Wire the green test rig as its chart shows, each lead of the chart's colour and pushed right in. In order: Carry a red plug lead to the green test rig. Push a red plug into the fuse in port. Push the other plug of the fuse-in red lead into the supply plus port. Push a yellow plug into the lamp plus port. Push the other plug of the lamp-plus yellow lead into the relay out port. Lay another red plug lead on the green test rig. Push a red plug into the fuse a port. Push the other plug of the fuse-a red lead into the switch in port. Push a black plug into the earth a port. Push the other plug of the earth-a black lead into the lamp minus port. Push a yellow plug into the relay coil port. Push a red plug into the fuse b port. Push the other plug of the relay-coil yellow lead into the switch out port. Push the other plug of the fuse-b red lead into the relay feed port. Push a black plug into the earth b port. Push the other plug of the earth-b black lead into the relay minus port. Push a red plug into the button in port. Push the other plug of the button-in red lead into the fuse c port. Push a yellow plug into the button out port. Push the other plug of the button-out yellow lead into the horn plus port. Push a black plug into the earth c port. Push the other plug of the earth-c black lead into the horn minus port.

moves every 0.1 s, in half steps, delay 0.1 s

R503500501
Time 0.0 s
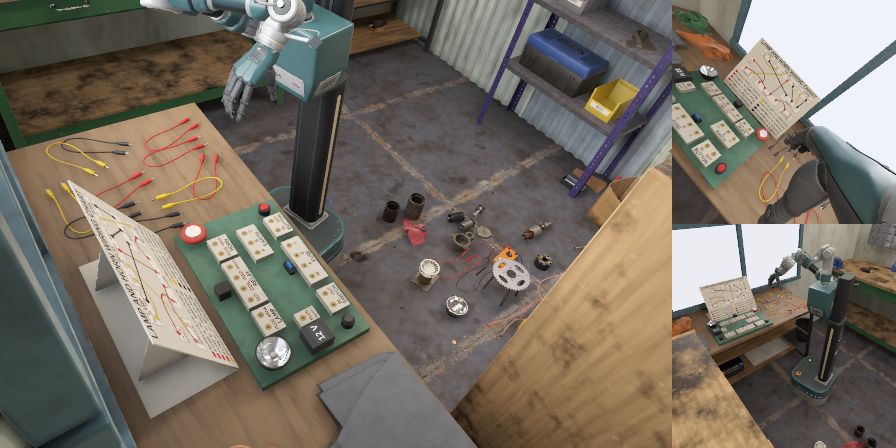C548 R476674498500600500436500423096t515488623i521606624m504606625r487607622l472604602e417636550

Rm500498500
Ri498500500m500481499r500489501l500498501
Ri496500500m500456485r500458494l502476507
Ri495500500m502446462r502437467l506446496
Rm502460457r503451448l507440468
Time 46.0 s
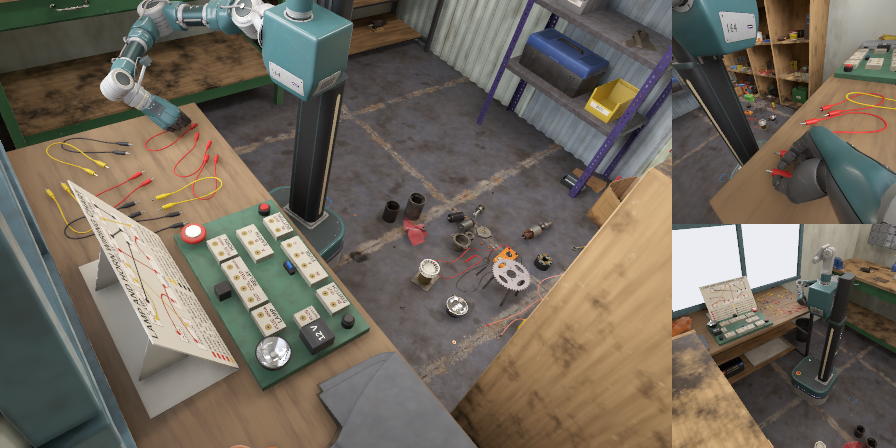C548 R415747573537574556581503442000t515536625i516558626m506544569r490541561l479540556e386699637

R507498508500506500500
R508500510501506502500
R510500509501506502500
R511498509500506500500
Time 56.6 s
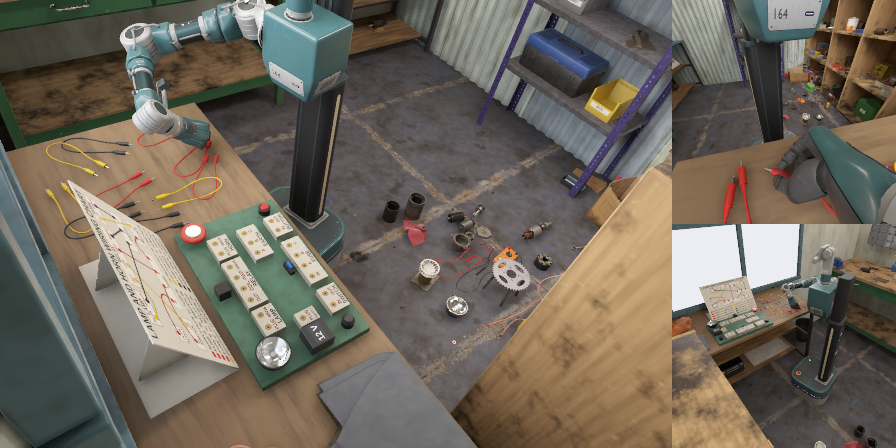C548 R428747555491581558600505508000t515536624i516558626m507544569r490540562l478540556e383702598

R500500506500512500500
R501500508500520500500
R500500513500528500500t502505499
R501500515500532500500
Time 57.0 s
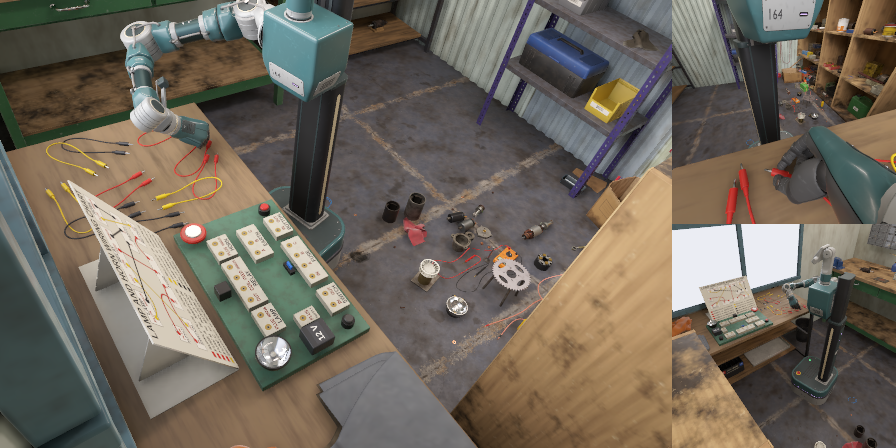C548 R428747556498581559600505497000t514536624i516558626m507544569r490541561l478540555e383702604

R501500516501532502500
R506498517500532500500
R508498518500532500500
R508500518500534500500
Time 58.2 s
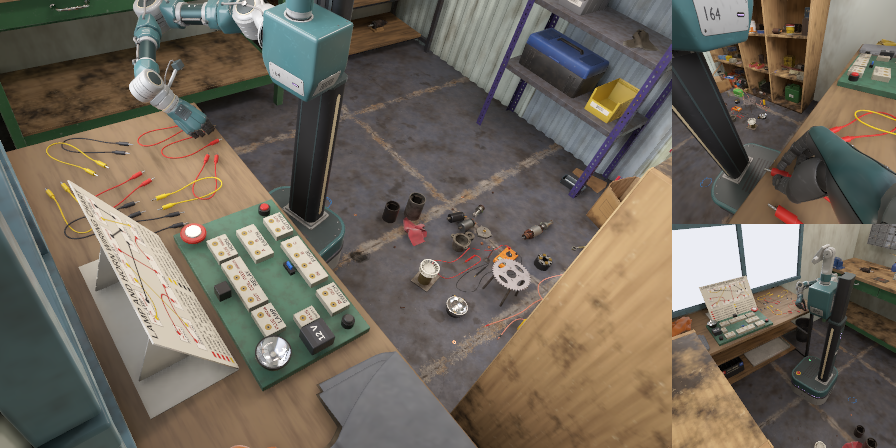C548 R434747566534581548577505437000t515536625i516558626m507544569r490541561l478540555e385695635

R519500519500524500500
R516500516500518500500
R512500511500510500500
hold
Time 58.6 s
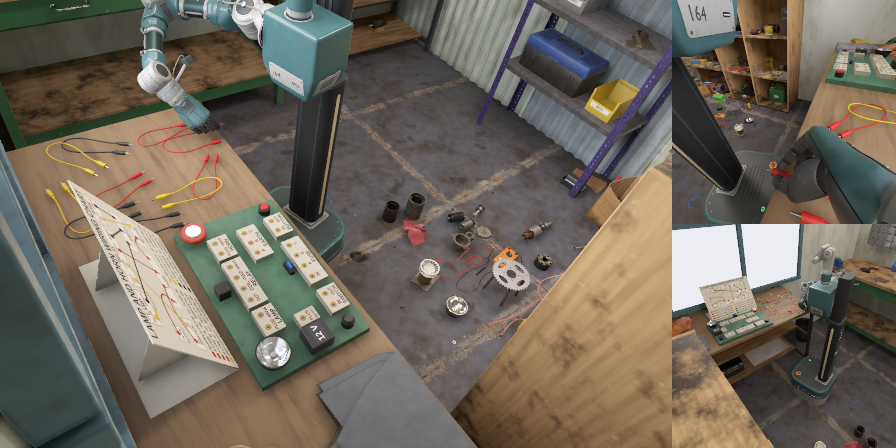C548 R438747570541581542566505425000t515536625i516558626m507544569r490541561l478540555e387691644

hold
hold
hold
hold
hold
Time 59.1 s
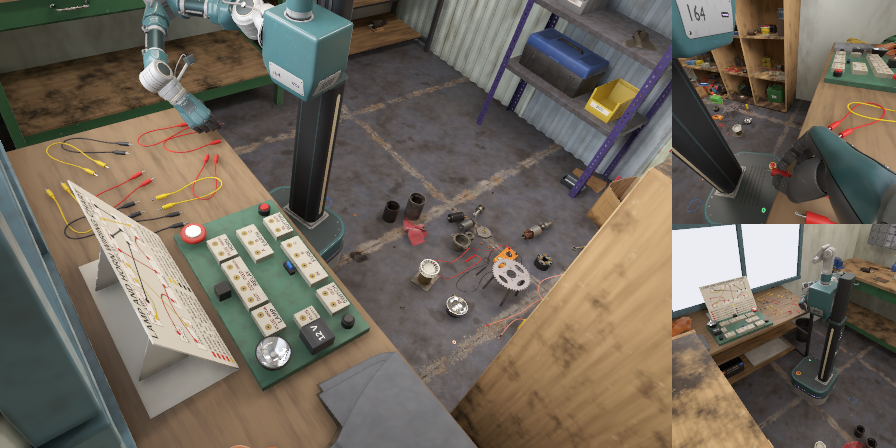C548 R439747571542581541565505424000t515536625i516558626m507544569r490541561l478540555e388690645

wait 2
Rt501503499i500497499
Rt500501500i500499500
Rt500499500i500501500
Rt500498500i500502500
Rt500498500i500502500
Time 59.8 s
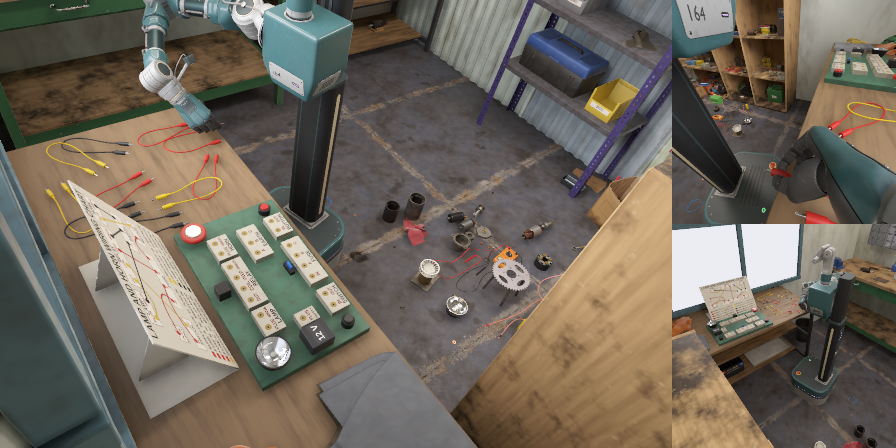C548 R439747571542581541565505424001t515535625i516558626m507544569r490541561l478540555e388690645

Rt500497500i500503500
Rt500497500i499503500m500500501r500500501l500500501
Rm500500502r500500502l500499502
Rr500499503l500499503
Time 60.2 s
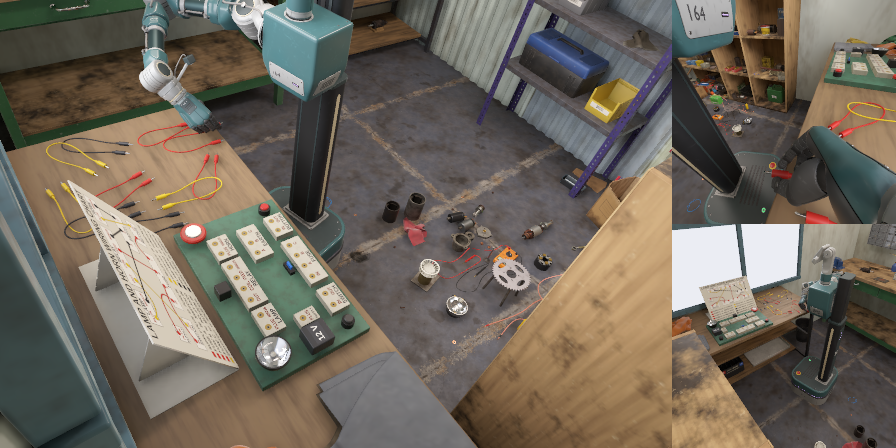C548 R439747571542581541565505424005t515532625i516561626m507544569r490541561l478540556e388690645

Rm500500502r500499503
Rm500500502
R502500499501500497500m500500502r500500502l501500501
R502502499502500495500m500500502
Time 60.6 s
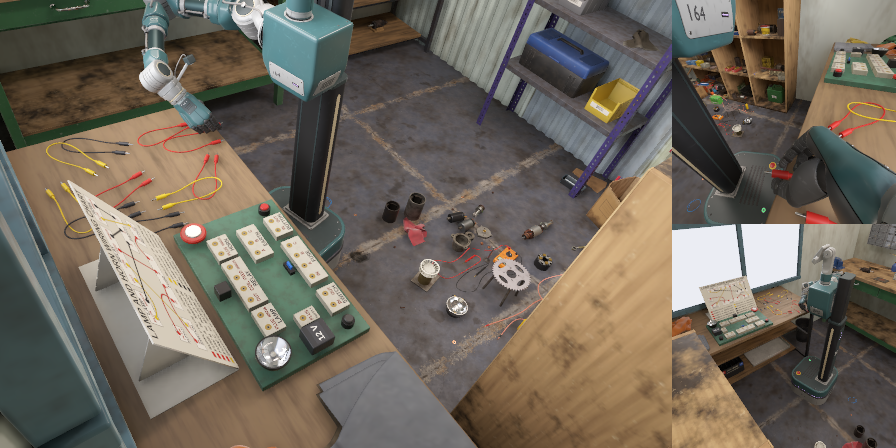C548 R439747571542581542565505424007t515531625i515563626m507544572r490540564l478539559e388690645

R502504499502500495500
R502504499502500495500m500500502
R500502500502502495500
R500502500502502495500
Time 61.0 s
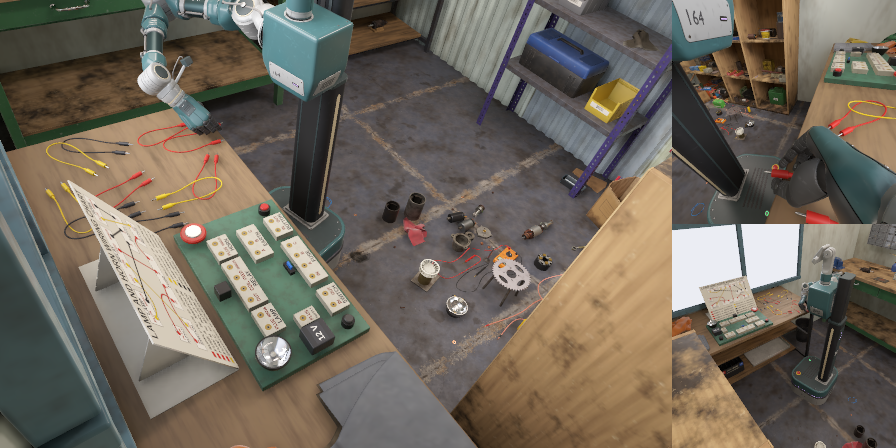C548 R438748571545578543565504424007t515531625i515563626m507544574r490540566l479539559e388691645

hold
hold
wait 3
R502500499500496500500
R504500499499492498500
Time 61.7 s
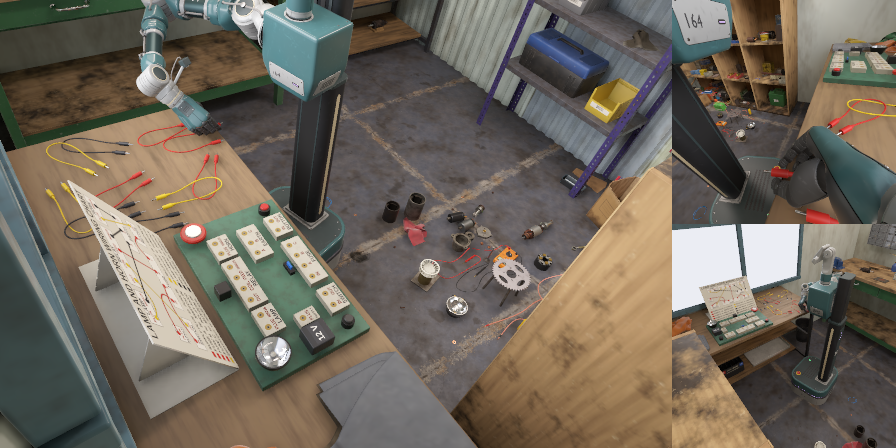C548 R438748571547577543565503424007t515531625i515563626m507544575r490540566l479539559e388691644

R504502499501488496500
R504502499500486494500
R504502499498486494500
R502500499
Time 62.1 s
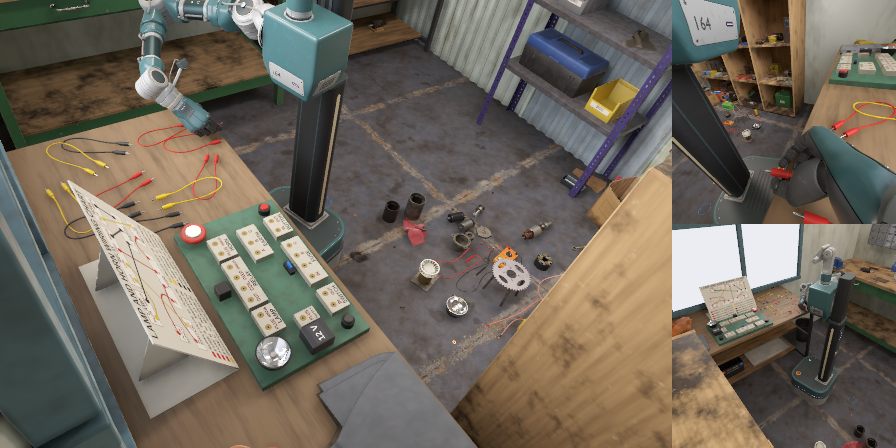C548 R439748571546575547571501430007t516531625i515563626m507544575r490540566l479539559e387694641

Rt498501499
Rt497501499
hold
Rt497500500
Rt496500500
Rt498503500i501494499
Rt498504500i501493499
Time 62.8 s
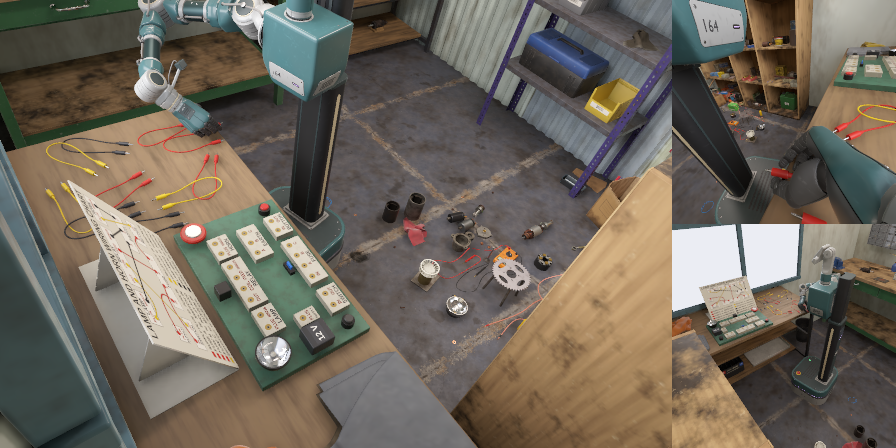C548 R439748571545575548573500431006t517532624i515563626m507544575r490540566l479539559e387695640

Ri501494500
Rt498500500i500499500
Rt499505498i501496498m500500499
Rt499509497i501492497m500500497r500500497l500500497
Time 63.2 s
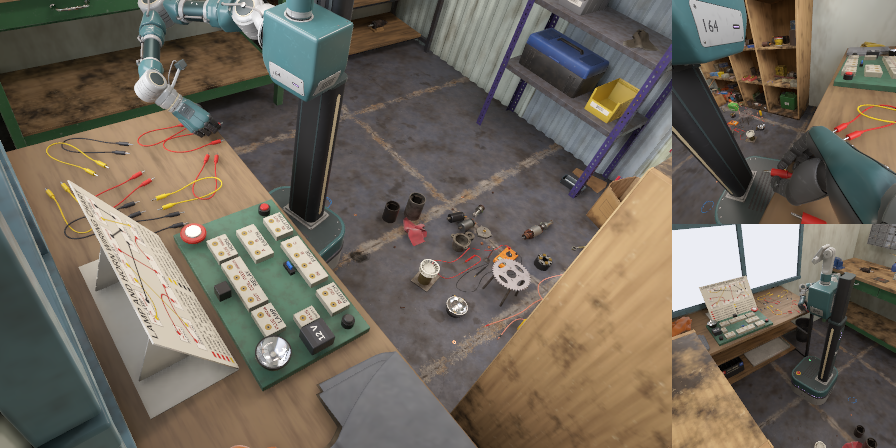C548 R438748571545575548573500431003t517533625i516558626m507544575r490540566l479539559e387695640

hold
Rt499505499i501496499m500500497r500500497
Rt499504499i501497499m500500497r500500497l500500498
Rm500500497
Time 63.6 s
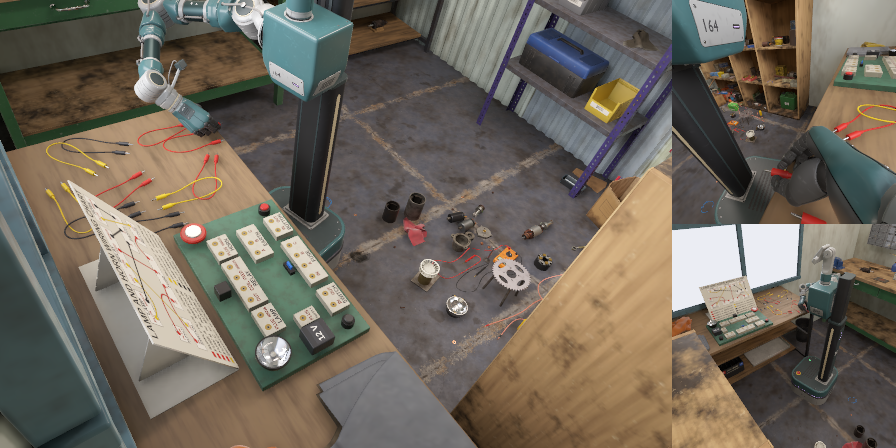C548 R438748571545575548573500431001t517534624i516557625m507544571r491540563l479539556e387695640

Rm500500497r499501498l500501498
Ri500496499l500501499
hold
hold
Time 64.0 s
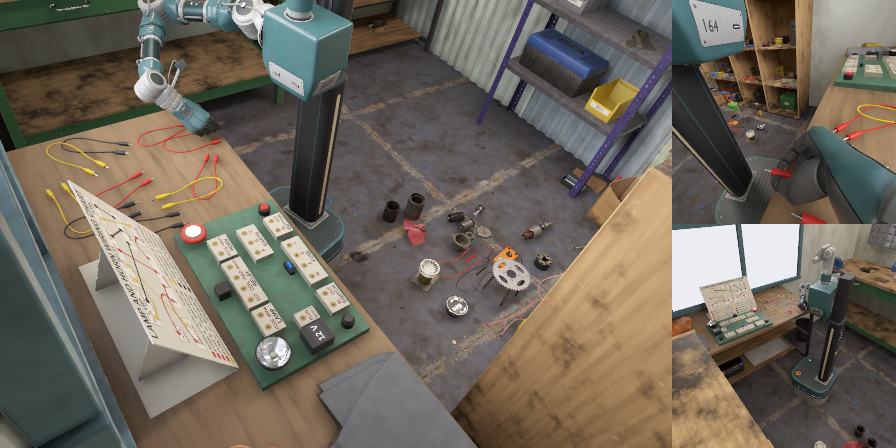C548 R438748571545575548573500431002t517534624i516558625m507544568r490541560l478540554e387695640

R502498499
R502496499
R503494501
R504492501
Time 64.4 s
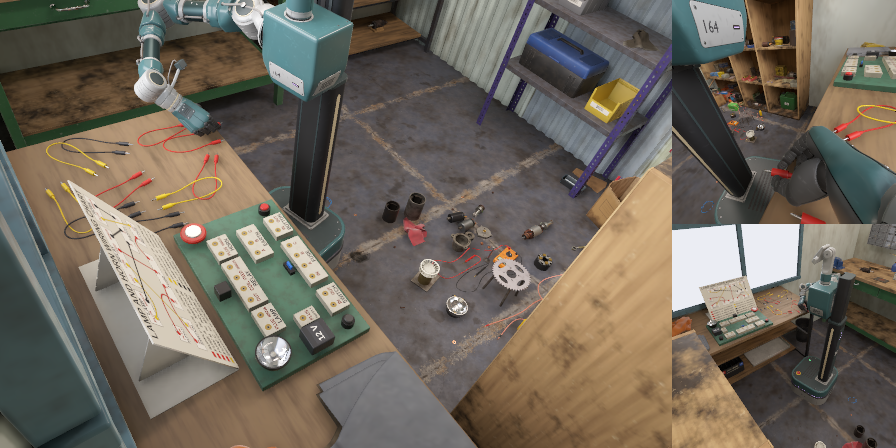C548 R438748570545575548573500431002t516534624i516558626m507544568r490541560l478541554e387695640

R504488501
R504484499e497488499
R504480499
R501476497
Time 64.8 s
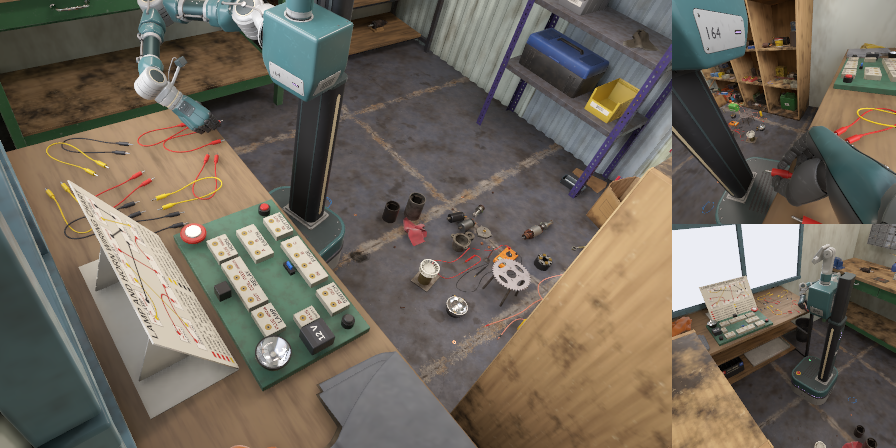C548 R439745570545575548573500431001t516534624i516558626m507544568r490541560l478541554e386693640

R499472496
R496474495
R499478496
R499484498
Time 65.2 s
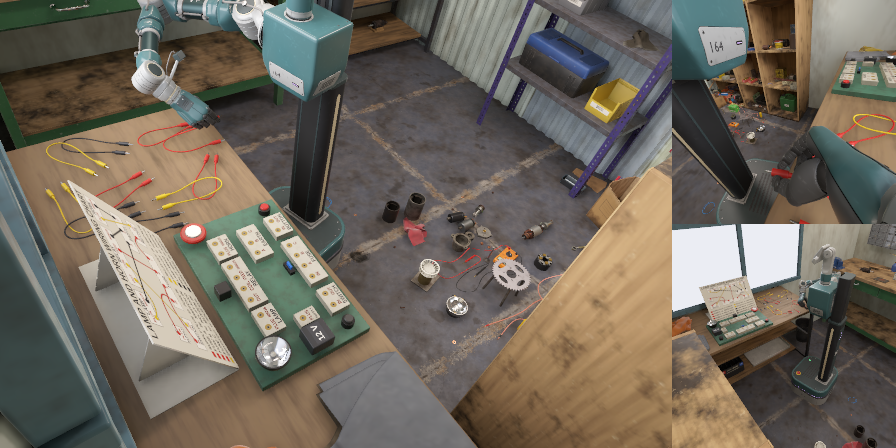C548 R438740570545575548573500431001t516534624i516558626m507544568r490541560l478541554e386692640

R501490497
hold
R502498499
hold
hold
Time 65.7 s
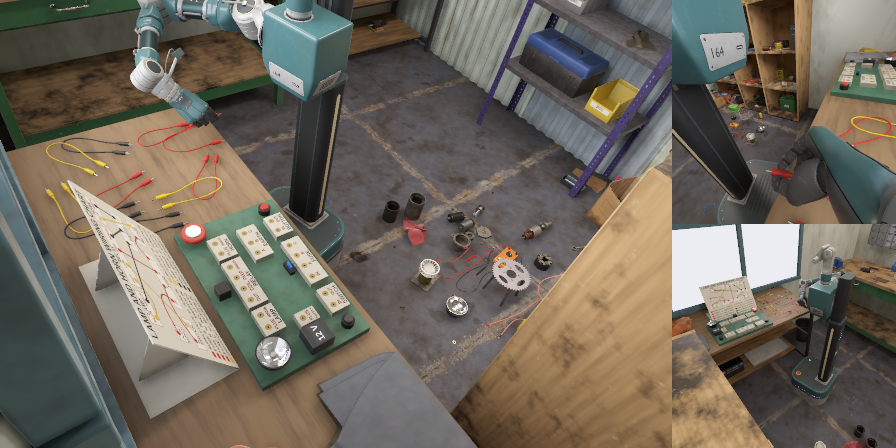C548 R438738569545575548573500431001t516534624i516558626m507544568r490541560l478541554e386691640

hold
hold
Rt501503499r500501500
hold
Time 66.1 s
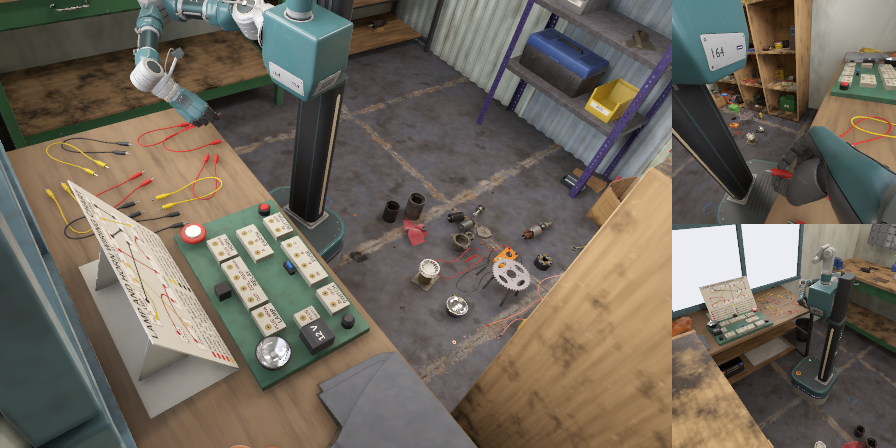C548 R438738569545575548573500431002t516534624i516558626m507544568r490541560l478541554e386691640

hold
hold
Rt501505499
Ri501495499
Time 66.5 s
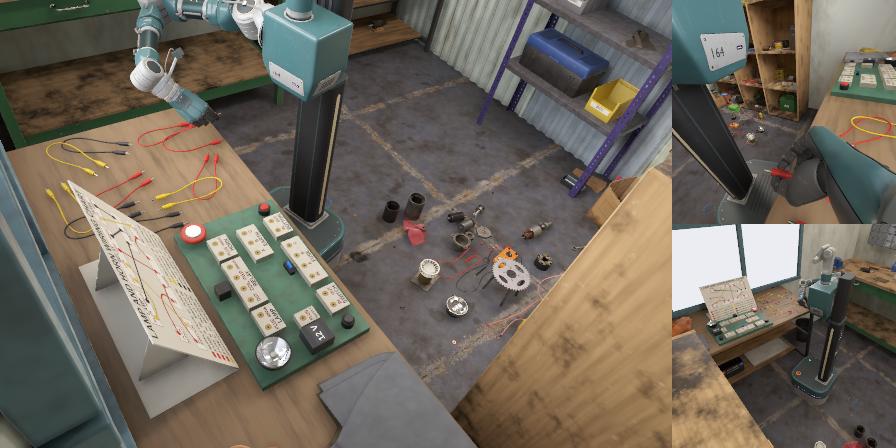C548 R438738569545575548573500431002t517534624i516557625m507544568r490541560l478541554e386691640

hold
Rt500505499i501495498
hold
hold
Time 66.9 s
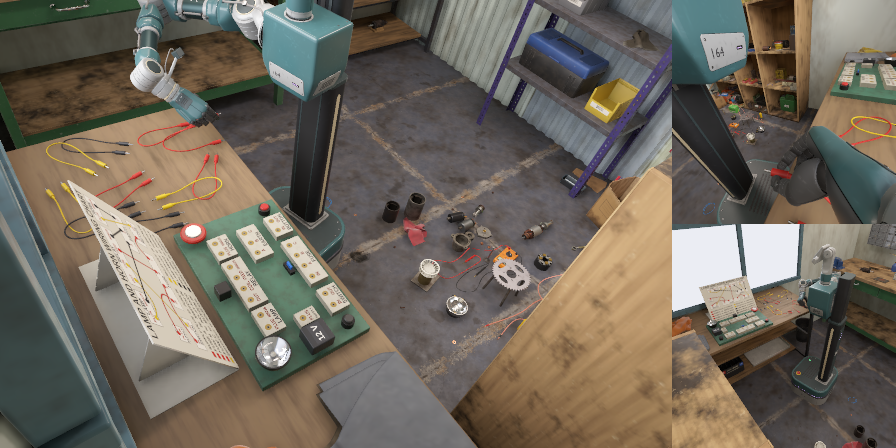C548 R438738569545575548573500431002t517534624i516557625m507544568r490541560l478541554e386691640

hold
R501496496499500503500
R497492492496502506500m500500499r500500499
R491488486491504510500
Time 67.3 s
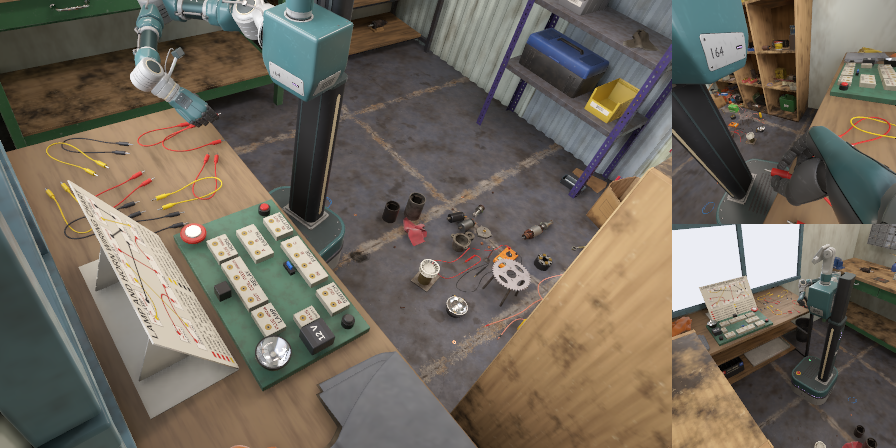C548 R437738569545576547573500431001t517534624i516557625m507544567r490541560l478541554e386691640

R486484484489504512500l500500499
R484482478486506513500r500501499
R485482474484506516500
R487480475484506516500
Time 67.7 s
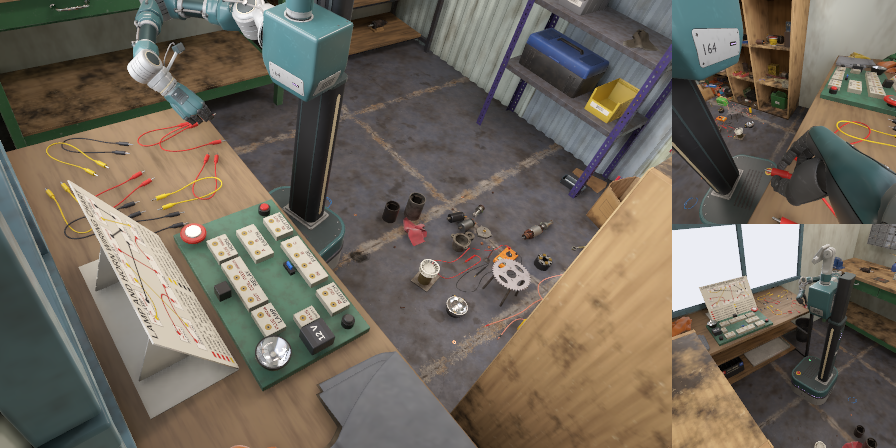C548 R433735564538584537570500428002t517534624i516557625m507544567r490542559l478541553e386689641

R487478475485506518500
R485478475485506518500
R485478475483504518500
R488480479483504518500
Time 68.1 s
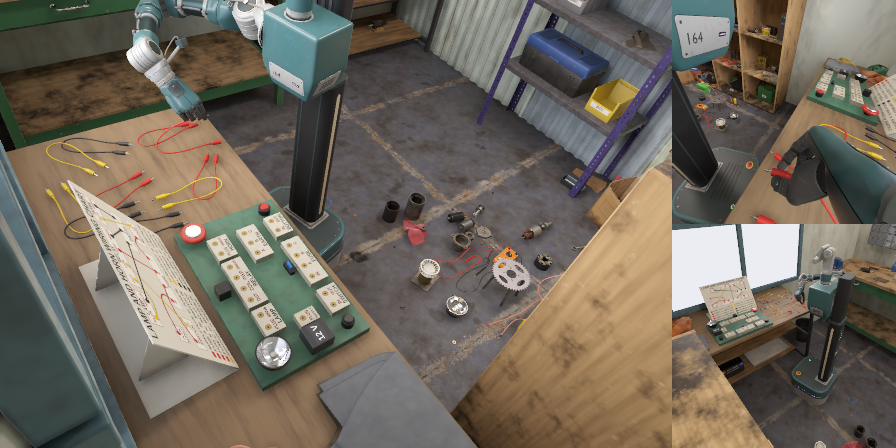C548 R430731558528592526567501426002t517534624i516557625m507544567r490542559l478541553e386687642

R489482480483504518500
R491482480484504520500
R492484477484502520500t501506498
R494484477483502518500
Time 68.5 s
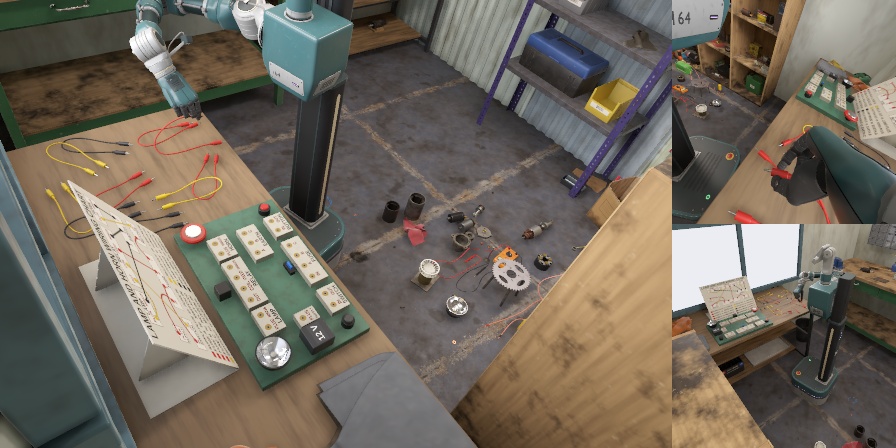C548 R427728554517597516565501424002t517534624i516557625m507544567r490542559l478541553e386685642

R493484479483504518500
R494486483485504518500
R499488484487504517500
R499492485489502512500
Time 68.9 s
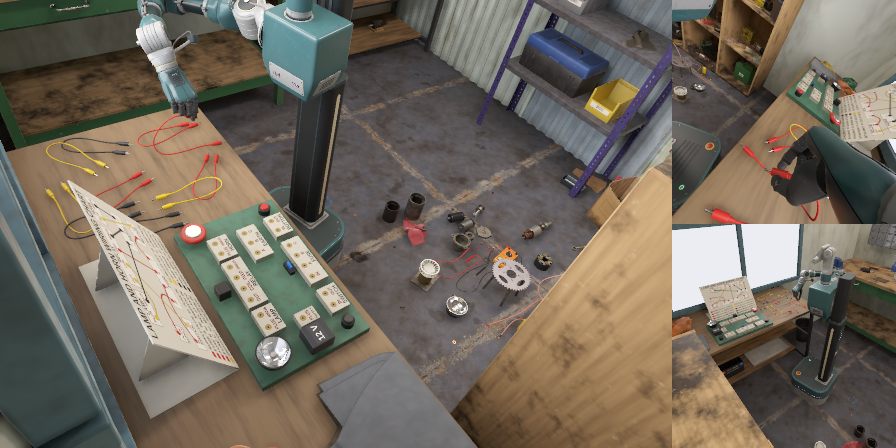C548 R425725550505600505563501422001t517534624i516557625m507544567r490542559l478541553e386684643

R499494490492502509500
R501496496
hold
hold
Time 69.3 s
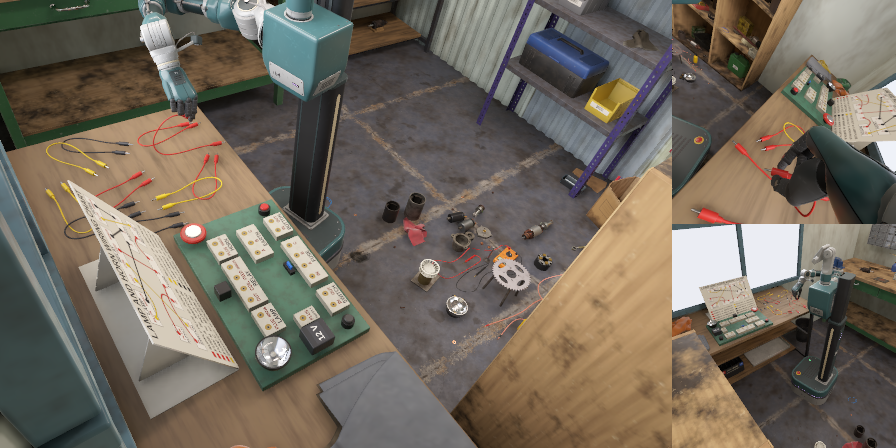C548 R424724548500600501562500422001t517534624i516557625m507544567r490542559l478541553e386684642

hold
hold
hold
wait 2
R499494498497500503500
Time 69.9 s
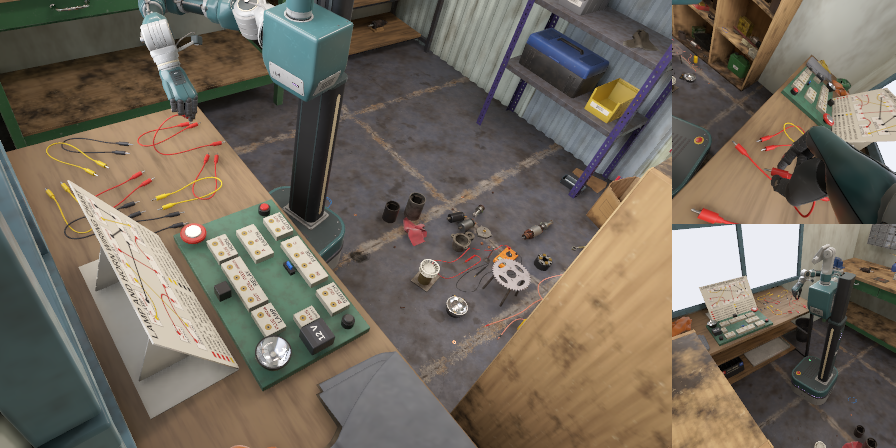C548 R424724548500600501562500422001t517534624i516557625m507544567r490542559l478541553e385684642

R498486494496500506500
R496474489492500509500
R492468484491498511500
R488460479490498514500
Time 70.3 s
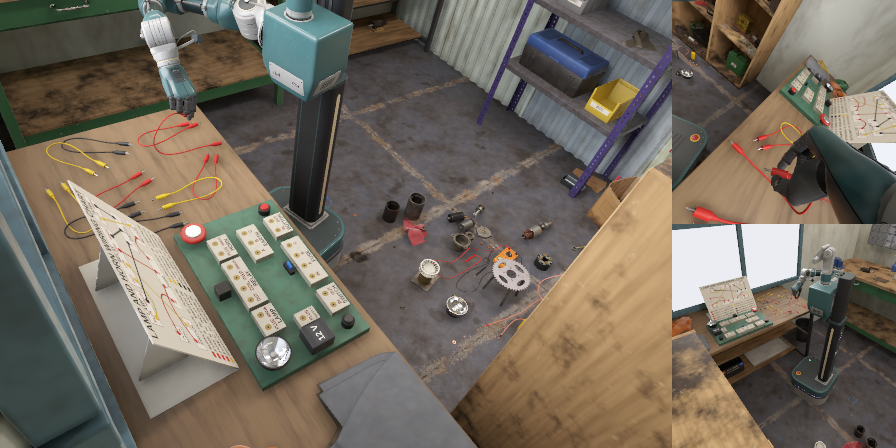C548 R423721546497600498562500422001t517534624i516557625m507544567r490542559l478541553e385683642

R487456473488500515500
R488456472488500515500e493486486
R489458474488500515500
R489460474488500515500
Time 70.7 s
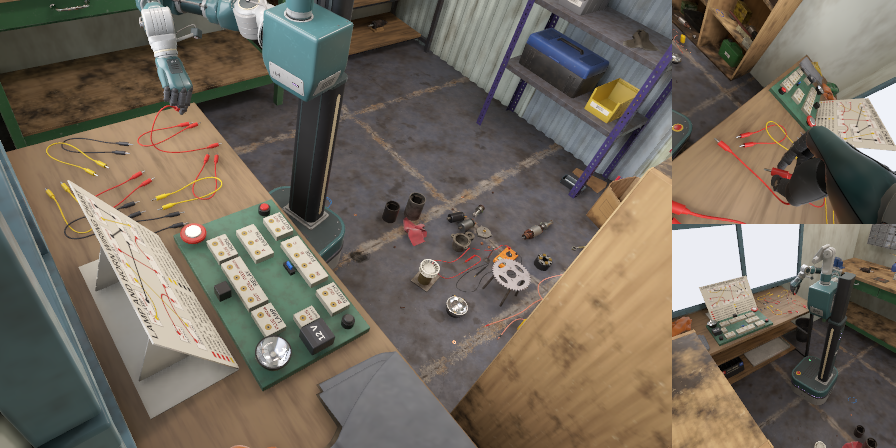C548 R420713541487599490563500422001t517534624i516557625m507544567r490542559l478541553e384682638

R487460475486500515500
R485462475486498515500
R483462476488498515500
R483462474488498515500
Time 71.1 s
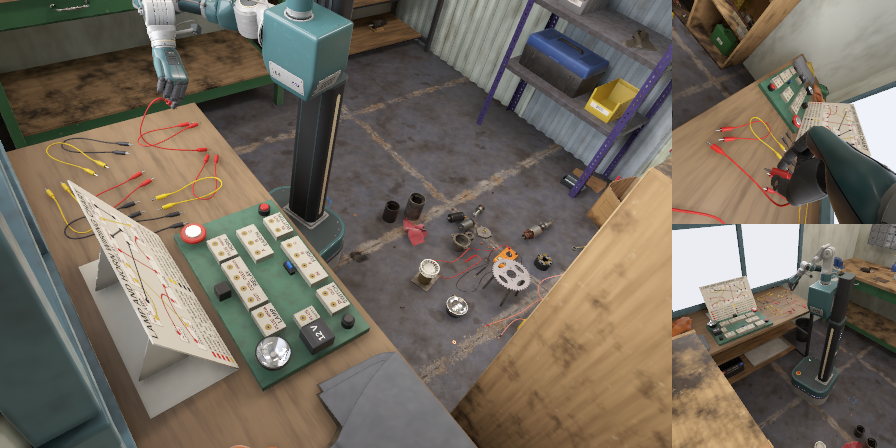C548 R416705535477595481563500422001t517534624i516557625m507544567r490542559l478541553e382680635

R482462472488498515500
R484464472488498515500
R485466469488498515500
R488468470490498514500
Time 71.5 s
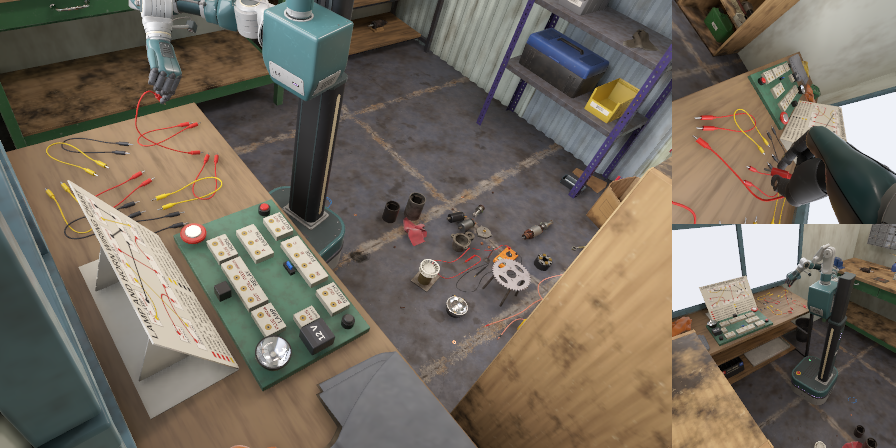C548 R411697530468591473564500423001t517534624i516557625m507544567r490542559l478541553e381679630

R487470473491498511500
R489476480492498509500
R492484488494500506500
R496492495
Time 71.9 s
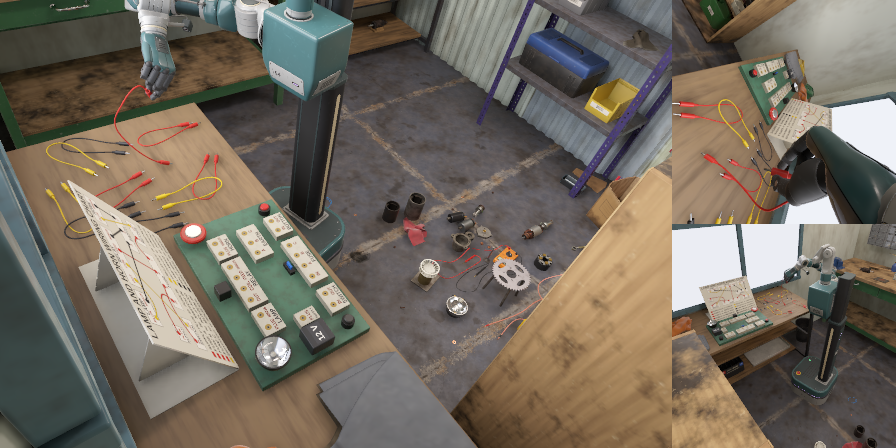C548 R408691524461586466565500424001t517534624i516557625m507544567r490542559l478541553e380679626

R501496497499500503500
hold
hold
hold
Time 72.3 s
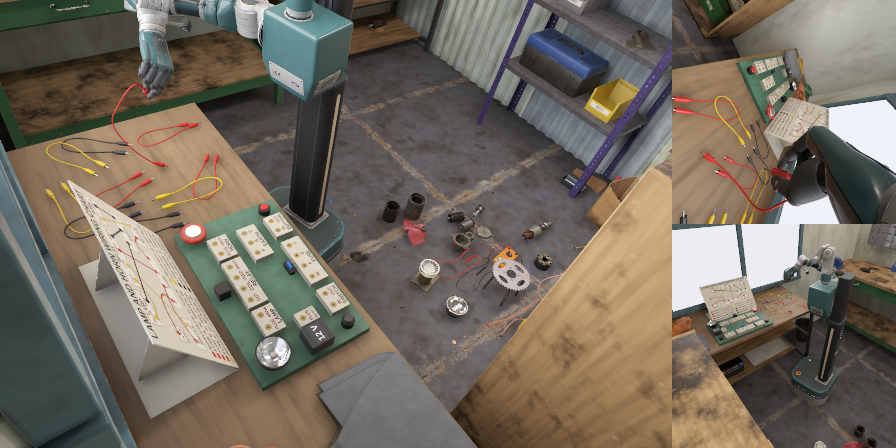C548 R407690523459585465565500424001t517534624i516557625m507544567r490542559l478541553e380678625

hold
hold
hold
hold
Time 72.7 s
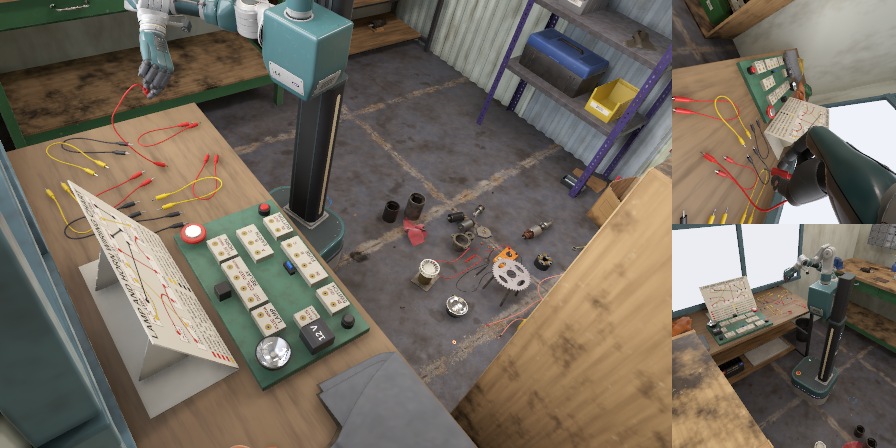C548 R407690523459585465565500424001t517534624i516557625m507544567r490542559l478541553e380678625

hold
hold
hold
hold
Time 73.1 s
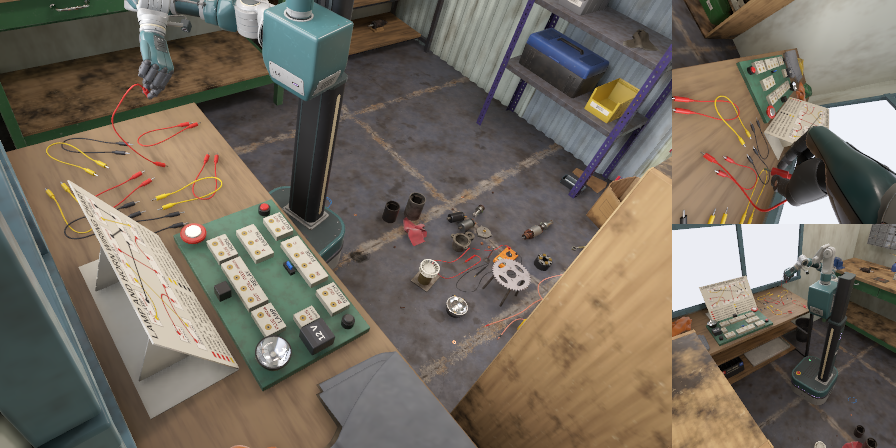C548 R407690523459585465565500424001t517534624i516557625m507544567r490542559l478541553e380678625

hold
hold
hold
hold
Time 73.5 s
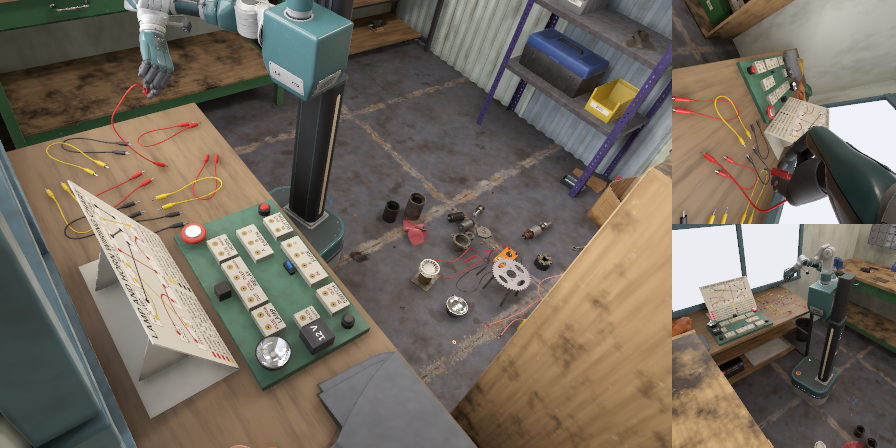C548 R407690523459585466565500424001t517534624i516557625m507544567r490542559l478541553e380678625

hold
R503496501
R503486501e501484508
R502472499e501468508
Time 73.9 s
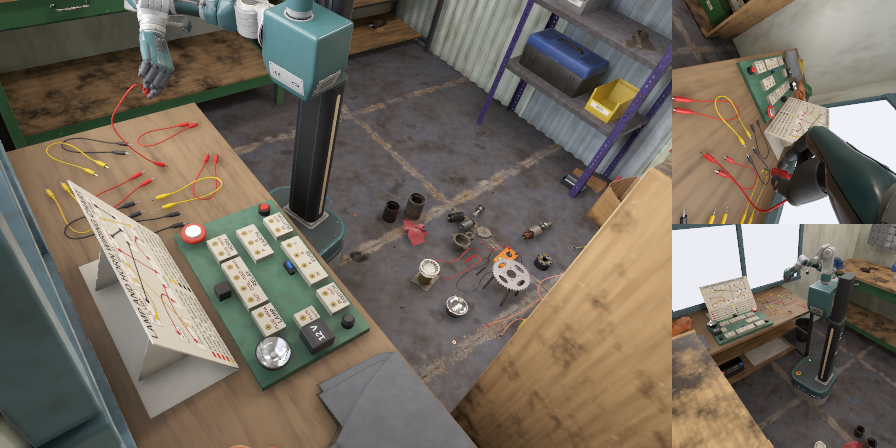C548 R407690523459585466565500424001t517534624i516557625m507544567r490542559l478541553e380678625

R504458499e501458504
R506448500e501454502
R504440501e500450500
R503442501e501450502
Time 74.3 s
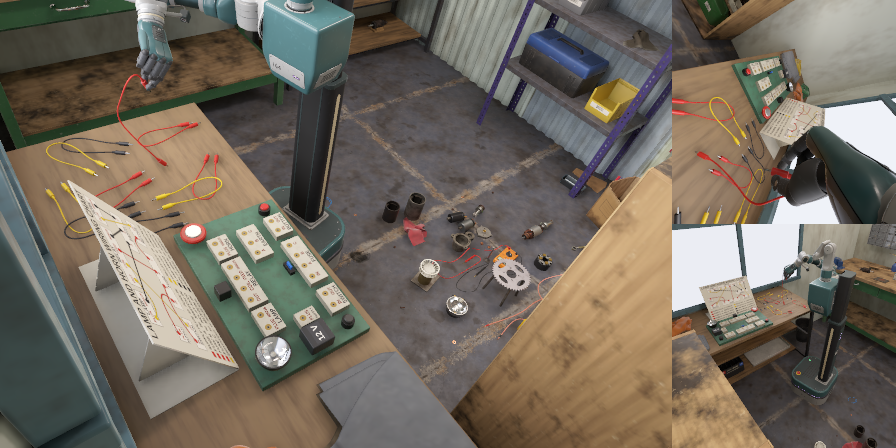C548 R407682523459585465565500424001t517534624i516557625m507544567r490542559l478541553e380670625

R502450499e501452504
R504452499e501454504
R504452499e501454504
R504450501e501454504
